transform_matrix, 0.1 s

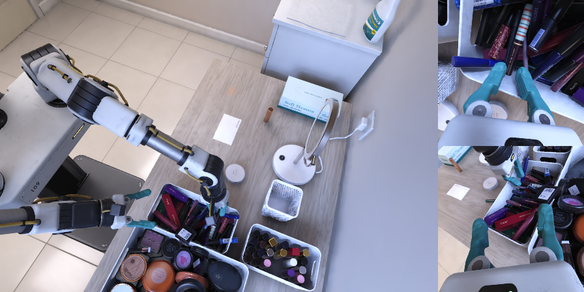R 485 -57 942, 72 52 -46, 59 -81 0, 72. L 652 34 846, 25 -18 -95, -97 -5 -25, 14. Camera 675 -181 1640, -11 47 -88, 93 36 7
right matrix: 0.372 0.585 0.721 0.485 0.264 -0.811 0.522 -0.057 0.890 -0.004 -0.456 0.942; gripper: 0.072
left matrix: 0.000 -0.967 0.255 0.652 -0.982 -0.048 -0.183 0.034 0.189 -0.250 -0.950 0.846; gripper: 0.014

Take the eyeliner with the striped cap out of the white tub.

right matrix: 0.372 0.586 0.720 0.485 0.264 -0.811 0.522 -0.057 0.890 -0.004 -0.456 0.942
left matrix: -0.014 -0.972 0.236 0.657 -0.988 -0.023 -0.154 0.034 0.155 -0.235 -0.959 0.846
